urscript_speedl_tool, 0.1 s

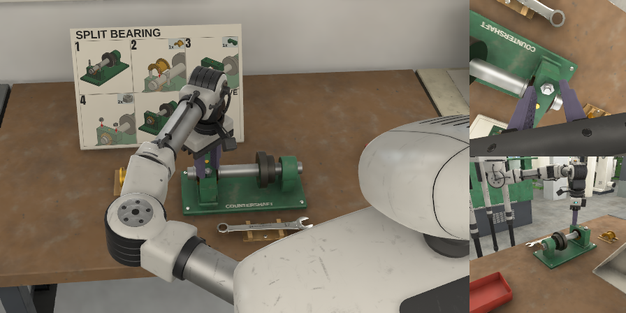R -33 906 933, 0 100 0, -70 0 -72, 33. Camera 1908, 2 68 73, 100 -3 0

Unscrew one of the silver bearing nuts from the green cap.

speedl(in_tool([0.001, -0.002, 0.016, 0.00, 0.00, 0.00]), a=5)
rq_move(192)
